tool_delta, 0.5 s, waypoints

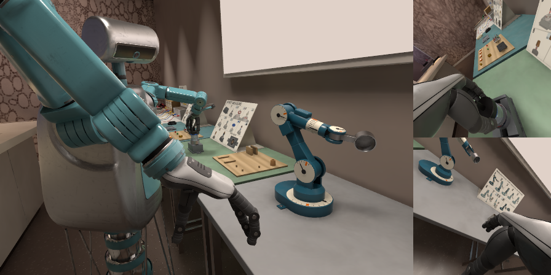R -6 241 341, 0 100 0, 100 0 -2, 96, tips 15 -12 123, 21 106 124, 4 106 125. L -96 294 1424, -1 100 0, 65 0 -76, 45, tips 16 -14 125, 21 -73 126, 4 -74 125. Base. Camera 1264, -2 23 97, 100 7 0

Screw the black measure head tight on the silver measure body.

R500500500 L499502501500501620483t501474495i499517496m501509498 B500500500
